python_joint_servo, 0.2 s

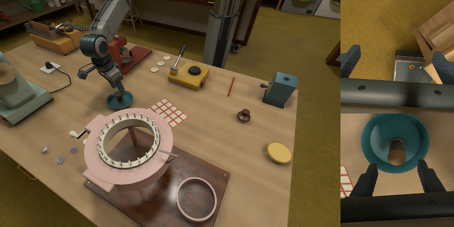R joints 4 53 49 63 -79 25, 362 -743 75, -8 14 -99, -87 -50 0, 60. L joints 44 0 63 0 -107 0, 724 239 253, 0 0 -100, 0 -100 0, 110. Torso joints 917. Camera 961 -674 551, -63 17 -76, 28 96 -1
right.servo_j([0.070, 0.933, 0.856, 1.094, -1.373, 0.431])
right.gripper.move(0.060)
left.servo_j([0.775, 0.001, 1.091, 0.000, -1.865, -0.001])
left.gripper.move(0.110)
torso.move(0.917)

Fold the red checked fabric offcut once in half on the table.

right.servo_j([0.029, 0.935, 0.945, 1.091, -1.373, 0.447])
right.gripper.move(0.064)
